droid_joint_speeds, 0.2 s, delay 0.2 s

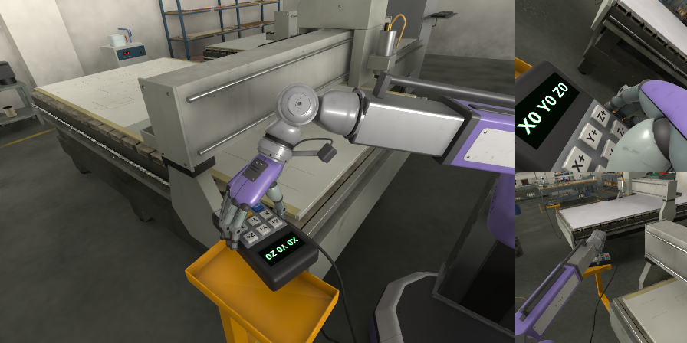R joints 51 103 142 24 -75 -39, 546 -475 179, 0 3 -100, 98 -21 0, 93, tips 15 -8 123, 21 106 116, 4 105 123, -13 106 119, -28 99 100. Torso joints 505. Camera 810 -229 548, -62 -56 -56, -64 77 -6

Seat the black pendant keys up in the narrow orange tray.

[-0.09, -0.08, 0.051, 0.14, -0.07, -0.32, 0.10, 0.000, 0.000, 0.000, 0.000, 0.000, 0.000, 0.000, 0.000, 0.000, 0.000, 0.000, 0.000, 0.000, 0.000, 0.000, 0.000]
